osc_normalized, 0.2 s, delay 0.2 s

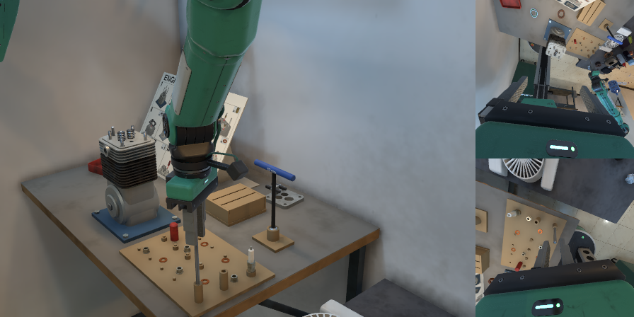R 237 -446 145, 0 0 -100, -96 -28 0, 21. L 603 -61 558, -55 -7 -83, -1 -100 9, 110. Base. Camera -347 -987 610, 74 56 -38, 60 -80 -1

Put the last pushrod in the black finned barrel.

[-0.002, -0.003, -0.036, 0.000, 0.000, 0.000, 0.62, 0.000, 0.000, 0.000, 0.000, 0.000, 0.000, -1.00, 0.000, 0.000, 0.000]
